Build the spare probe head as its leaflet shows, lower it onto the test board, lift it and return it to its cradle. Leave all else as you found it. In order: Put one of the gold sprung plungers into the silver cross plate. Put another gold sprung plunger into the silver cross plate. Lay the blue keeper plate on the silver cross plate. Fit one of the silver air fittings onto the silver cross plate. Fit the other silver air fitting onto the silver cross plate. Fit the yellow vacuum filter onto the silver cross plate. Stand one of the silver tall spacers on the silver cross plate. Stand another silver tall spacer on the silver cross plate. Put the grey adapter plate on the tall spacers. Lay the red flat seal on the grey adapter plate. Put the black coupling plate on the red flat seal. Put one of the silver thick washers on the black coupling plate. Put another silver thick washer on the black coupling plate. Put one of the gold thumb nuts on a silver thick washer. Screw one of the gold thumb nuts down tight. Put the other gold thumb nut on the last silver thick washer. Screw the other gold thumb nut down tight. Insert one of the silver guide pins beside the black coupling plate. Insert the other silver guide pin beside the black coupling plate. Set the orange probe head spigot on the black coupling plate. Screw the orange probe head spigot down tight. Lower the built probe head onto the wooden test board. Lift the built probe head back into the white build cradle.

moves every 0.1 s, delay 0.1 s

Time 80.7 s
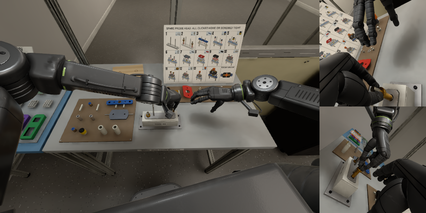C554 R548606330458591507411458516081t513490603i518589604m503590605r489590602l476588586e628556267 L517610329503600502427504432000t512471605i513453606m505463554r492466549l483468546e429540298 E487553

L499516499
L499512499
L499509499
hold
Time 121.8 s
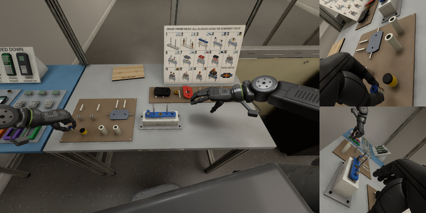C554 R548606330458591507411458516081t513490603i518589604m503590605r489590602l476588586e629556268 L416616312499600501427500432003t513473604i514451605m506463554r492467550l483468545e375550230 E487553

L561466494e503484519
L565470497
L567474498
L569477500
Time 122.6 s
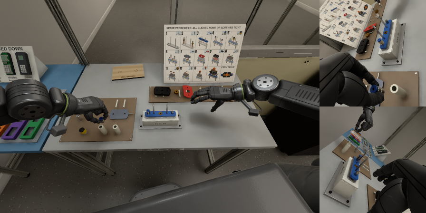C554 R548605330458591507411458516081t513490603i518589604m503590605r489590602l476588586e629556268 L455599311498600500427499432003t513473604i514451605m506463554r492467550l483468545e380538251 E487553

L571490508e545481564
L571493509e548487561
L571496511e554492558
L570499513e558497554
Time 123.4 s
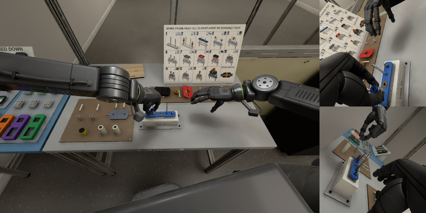C554 R548606330458591507411458516081t513490603i518589604m503590605r489590602l476588586e628556267 L500596318498600500427499432003t513473604i514451605m506463554r492467550l483468545e412530288 E487553

L542523523
L527525521
L515525518
L506522512501500500500
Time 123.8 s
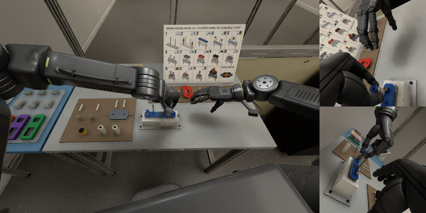C554 R548606330458591507411458516081t513490603i518589604m503590605r489590602l476588586e628556267 L515603325499600500427499432003t513473604i514451605m506463554r492467550l483468545e427536297 E487553

L501517507
L499511502
hold
hold
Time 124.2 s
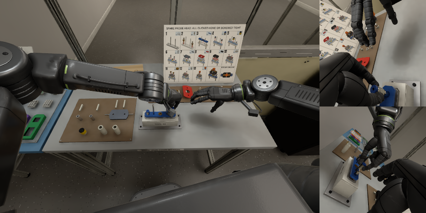C554 R548606330458591507411458516081t513490603i518589604m503590605r489590602l476588586e628556267 L517609329499600500427499432003t513473604i514451605m506463554r492467550l483468545e430541298 E487553

hold
hold
L499500499501500498500
L499501499502500497500
L499503499
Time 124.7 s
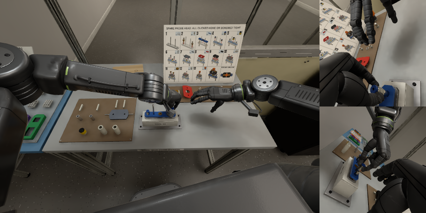C554 R548606330458591507411458516081t513490603i518589604m503590605r489590602l476588586e628556267 L517610329499600501427500432003t513473604i514451605m506463554r492467550l483468545e429542298 E487553

L499503499
L499504499
L499505499
L500506499
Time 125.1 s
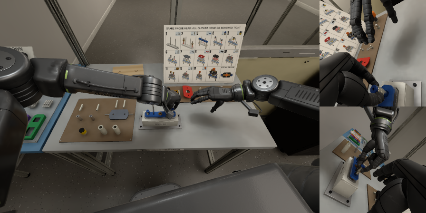C554 R548606330458591507411458516081t513490603i518589604m503590605r489590602l476588586e628556267 L517611329501600502427502432003t513473604i514451605m506463554r492467550l483468545e429543298 E487553

L500506499
hold
L499503499
hold
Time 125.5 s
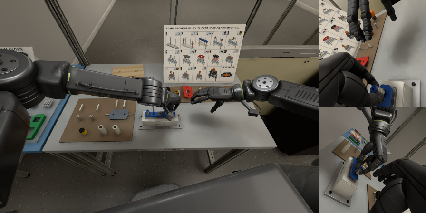C554 R548606330458591507411458516081t513490603i518589604m503590605r489590602l476588586e628556267 L517613329501600502427502432003t513473604i514451605m506463554r492467550l483468545e429545299 E487553

hold
hold
hold
Lt501491497i501509497
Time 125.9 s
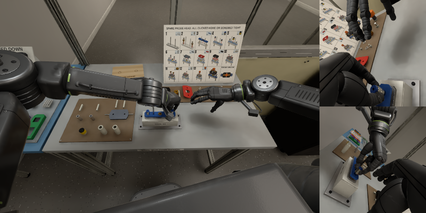C554 R548606330458591507411458516081t513490603i518589604m503590605r489590602l476588586e628556267 L517613329501600502427502432003t513473604i514451605m506463554r492467550l483468545e429545299 E487553

Lt500501500i500501500
Li500499500
Lt500501500i500498500
Lt500502500i500498500
Lt500503500i500498500
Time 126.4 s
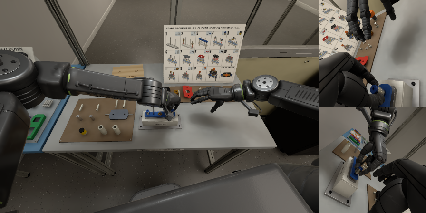C554 R548606330458591507411458516081t513490603i518589604m503590605r489590602l476588586e628556267 L517613329501600502427502432006t513474604i514448606m506463554r492467550l483468545e429545299 E487553

Lt500504500i500497500
Lt500502500
Li499497500m500500504r500500503l500500501
Lm500500505
L499497499m500500505l499500503
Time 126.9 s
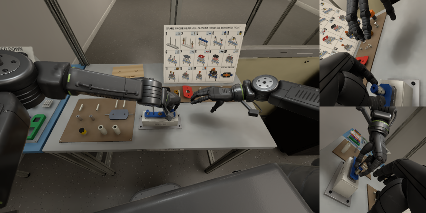C554 R548606330458591507411458516081t513490603i518589604m503590605r489590602l476588586e628556267 L517613329501600502427502432011t512478604i514445606m506463555r492467550l483468546e429545299 E487553

L499492499m500500504r500500502e503492500
L499488499499500501500m500500504l500500502
L498485499m500500502r500500502
L498487500m500500502r499499502l500500502
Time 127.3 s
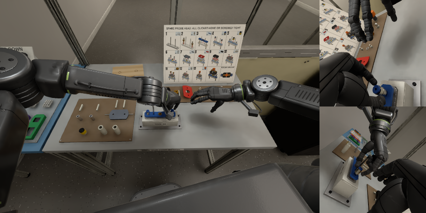C554 R548606330458591507411458516081t513490603i518589604m503590605r489590602l476588586e628556267 L517611329501600502427502432011t512478604i513444606m506464561r492467553l482468548e429543299 E487553

L498491500499500500500r499500501l500500501
Lr500500501
Lr500500501
hold
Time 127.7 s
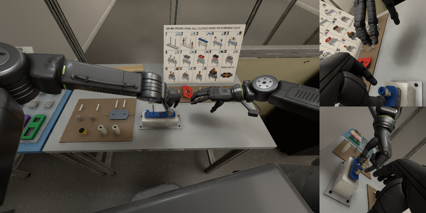C554 R548606330458591507411458516081t513490603i518589604m503590605r489590602l476588586e628556267 L516608329500600500427500432011t512478604i513444606m506464562r492467555l482468550e429540298 E487553

hold
Lt500495500i500507500
hold
Li501507499
Lt500496500i501507499
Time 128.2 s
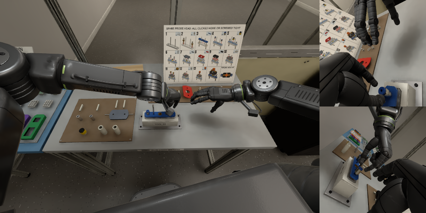C554 R548606330458591507411458516081t513490603i518589604m503590605r489590602l476588586e628556267 L516608329500600500427500432006t513475604i513448606m506464562r492466556l482468550e429540298 E487553

Lt500496500i501506500
Lt500496500
Lt500496500i501504499
Lt500496500
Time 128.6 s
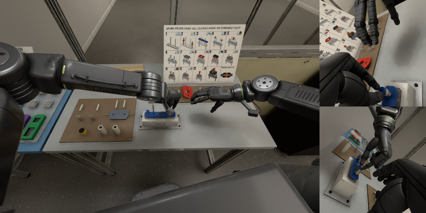C554 R548606330458591507411458516081t513490603i518589604m503590605r489590602l476588586e628556267 L516608329500600500427500432000t513470604i514455606m506464562r492466556l482468550e429540298 E487553

L499501498t500496500
L499503499t500495500i500501500
L499506499t500497499
L500507499t501492497i501508497m500500498r500500498l500499499
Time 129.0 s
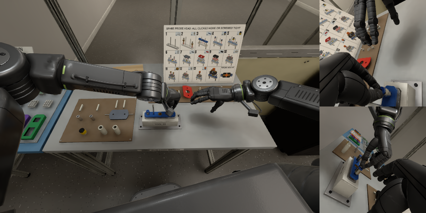C554 R548606330458591507411458516081t513490603i518589604m503590605r489590602l476588586e628556267 L516609329500600500427500432000t513467605i514456605m506464562r492466556l482468550e429541298 E487553

L499509498t501491497i501509497m500500497l501500498
L499511498t501486495i502513495r500500497l501500498
L498513499500500501500t502482493i503518492m500500497l501500498
L497513499m500500497r500500498l501500498
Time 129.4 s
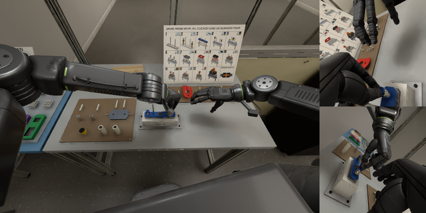C553 R548606330458591507411458516081t513490603i518589604m503590605r489590602l476588586e628556268 L517610330501600501427501432000t512464604i514457605m506464560r492466553l482467548e429542299 E487553

Lt503483493r500500498
L498513499i503518491m500500497r500500498l500500498
Lr500500498l500500498
Lm500500497r500500498
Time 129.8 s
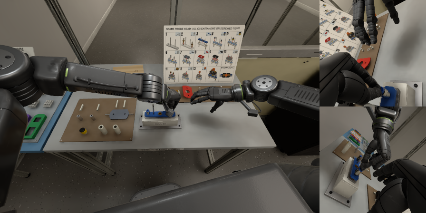C553 R548606330458591507411458516081t513490603i518589604m503590605r489590602l476588586e628556269 L517610330501600501427502432000t512465604i515458605m506464557r492467551l483467546e429542300 E487553

Lr500500498l500499498
Lr500499498
L497512499i503517492m500499499
L497509499t502490496i501509496m500500501r500500501l500500501
L497504499t501506499i499493500m500500505r500500503l500500503
L497497499t501517500i498480501m499500508r500500506l500501506
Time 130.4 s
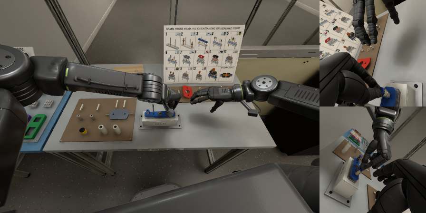C553 R548606330458591507411458516081t513490603i518589604m503590605r489590602l476588586e628556269 L517610330501600501427502432000t512465604i514458605m506463554r492466549l482466544e429542299 E487553

L496488497t501517500i499479500m499500507e500488498
L495476491t500514501i498478500m500500502e495479495
L492467483500499500500i499490499m500500502r500500502
L480464475500498500500i500499500m500500501l500500501
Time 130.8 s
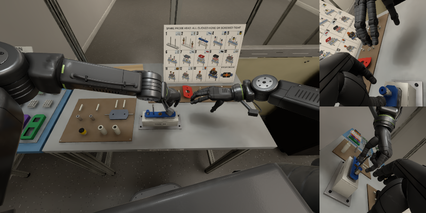C554 R548606330458591507411458516081t513490603i518589604m503590605r489590602l476588586e628556267 L516607329500600500427500432017t513481604i513439605m505464561r492466554l482467549e429539297 E487553

L467467471500497500500i500503501
L452474471500497500500
L442482473500497500500e447486467
L436489475499497501500
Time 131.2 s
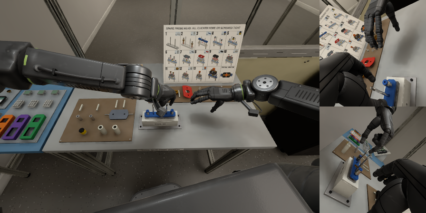C554 R548606330458591507411458516081t513490603i518589604m503590605r489590602l476588586e628556267 L508596321501600501429501430020t512483605i513437606m505464562r492466555l482467550e418532292 E487553

L434495478499497501500
L433500480499497501500
L432504482499497500500e446507446
L431507484499497500500
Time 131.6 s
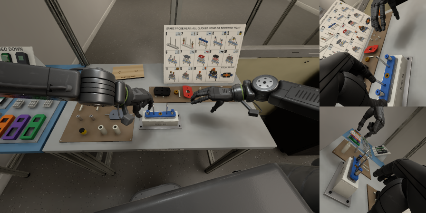C554 R548606330458591507411458516081t513490603i518589604m503590605r489590602l476588586e628556267 L488593314500600501431501428020t512483605i513438606m505464562r492466555l482467550e400530279 E487553

L431510485499497501500
L432513487499497501500
L432515489500497501500
L432517491500497501500
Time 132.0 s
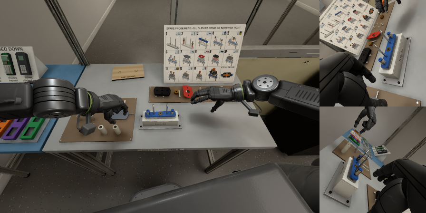C554 R548606330458591507411458516081t513490603i518589604m503590605r489590602l476588586e628556267 L463597309500600501434501425020t512483605i513438606m505464562r492466555l482467550e382537255 E487553

L432519493500497500500e478523438
L433523495499497501500
L434525497499497500500
L438528501500496501500
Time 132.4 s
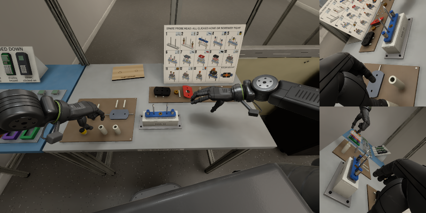C554 R548606330458591507411458516081t513490603i518589604m503590605r489590602l476588586e629556268 L445602308501600501436501423020t512483605i513438606m505464562r492466555l482467550e376543240 E487553

L443530504500496501500
L452531507500496501500
L461530510
L473527512500497501500
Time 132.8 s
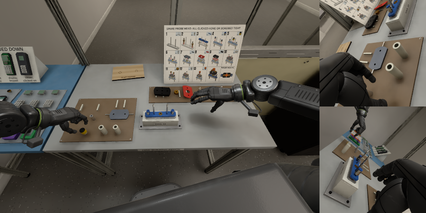C554 R548606330458591507411458516081t513490603i518589604m503590605r489590602l476588586e629556268 L426612309501600500439501421020t512483605i513438606m505464562r492466555l482467550e375549229 E487553

L483523512
L491518509
L496513505e499505507
hold
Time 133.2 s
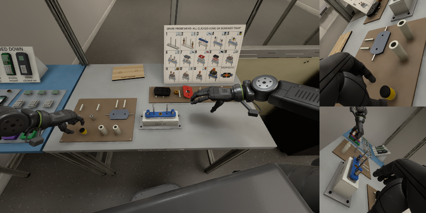C554 R548606330458591507411458516081t513490603i518589604m503590605r489590602l476588586e629556268 L419620313500600500441500419020t512483605i513438606m505464562r492466555l482467550e375550232 E487553

hold
hold
hold
L503504499
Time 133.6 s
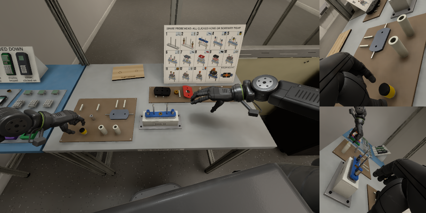C554 R548606330458591507411458516081t513490603i518589604m503590605r489590602l476588586e629556268 L418622313500600500441500419020t512483605i513438606m505464562r492466555l482467550e375551232 E487553

L506508499
L506513499500500499500
L504515499
L501514499
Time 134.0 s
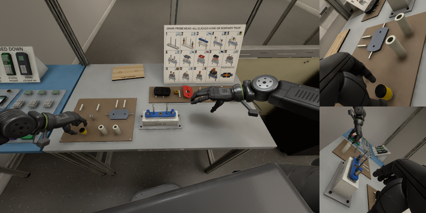C554 R548606330458591507411458516081t513490603i518589604m503590605r489590602l476588586e629556268 L420624313500600500441500419020t512483605i513438606m505464562r492466555l482467550e375551234 E487553

L500511499
hold
L500503499
hold
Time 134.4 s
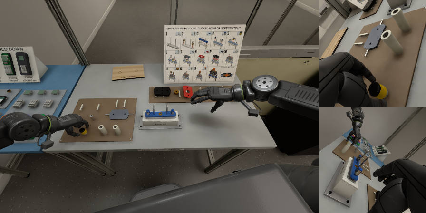C554 R548606330458591507411458516081t513490603i518589604m503590605r489590602l476588586e629556268 L420628313501600500441501419020t512483605i513438606m505464562r492466555l482467550e375552235 E487553

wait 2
Lt500494500i500506500
hold
Li500507500
Lt500495500i500507500
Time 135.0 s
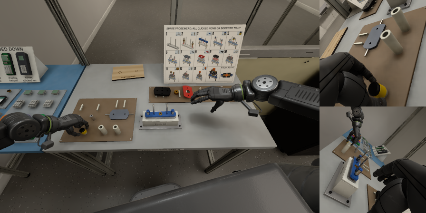C554 R548606330458591507411458516081t513490603i518589604m503590605r489590602l476588586e629556268 L420628313501600500441501419014t512480605i513442606m505464562r492466555l482467550e375552235 E487553

Lt500495500i500507500
Li500503500
Lt500494498i501508497l500500499
Lt501488496i502515495m500500498r500500498l501500498
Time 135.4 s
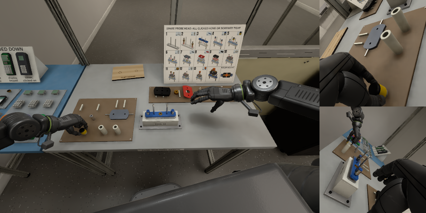C554 R548606330458591507411458516081t513490603i518589604m503590605r489590602l476588586e629556268 L420628313501600500441501419010t512477605i512446606m505464562r492466555l482467550e375552235 E487553

Lt502482493i504520492m500500497
Lr500500497l501500498
Lt502481494i503519493m500500497l501500498
Lt502482494m500500497r500500498
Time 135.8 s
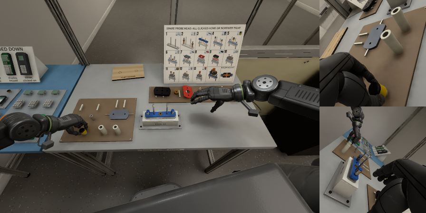C554 R548606330458591507411458516081t513490603i518589604m503590605r489590602l476588586e629556268 L420628313501600500441501419008t512476604i515447606m505463560r492466554l483467548e375552235 E487553

Lr500500498l500500498
hold
Lt503482494m500500497r500500498l500500498
hold
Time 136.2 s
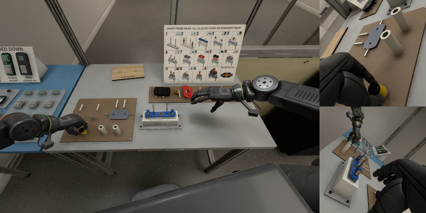C554 R548606330458591507411458516081t513490603i518589604m503590605r489590602l476588586e629556268 L420628313501600500441501419008t512476604i513447606m505463557r492466551l483467546e375552235 E487553

Lr499500498l501501500
hold
hold
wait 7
L500494499
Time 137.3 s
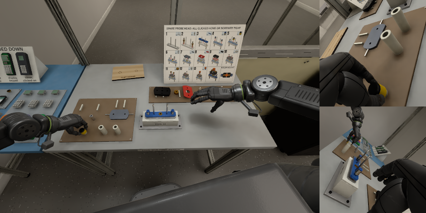C554 R548606330458591507411458516081t513490603i518589604m503590605r489590602l476588586e629556268 L420628313501600500441501419008t512476604i513447606m505463554r491467549l483468545e375552235 E487553

L500487498
L502478495
L504471491
L510463488
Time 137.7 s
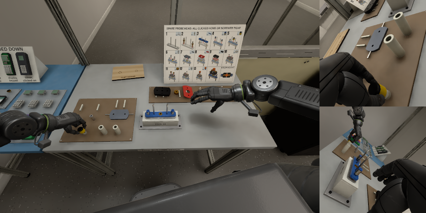C554 R548606330458591507411458516081t513490603i518589604m503590605r489590602l476588586e629556268 L420624313500600500441501419008t513476604i513447606m505463554r491467549l483468545e375552234 E487553

L516456487
L525450487
L532446489
L540446491
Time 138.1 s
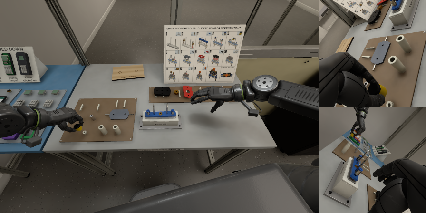C554 R548606330458591507411458516081t513490603i518589604m503590605r489590602l476588586e629556268 L425610309500600501441501419008t513476604i513447606m505463554r491467549l483468545e374550228 E487553

L546448494e504479522
L552452497
L556455500
L559460502
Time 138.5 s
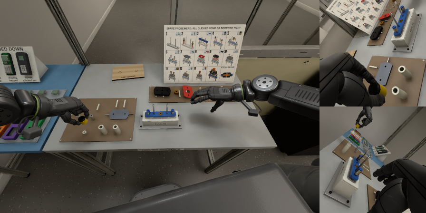C554 R548606330458591507411458516081t513490603i518589604m503590605r489590602l476588586e629556268 L440593308500600500441500419008t513476604i513447606m505463554r491467549l483468545e375544233 E487553

L561464504
L564469506e526463558
L565474509e534462560
L567481511
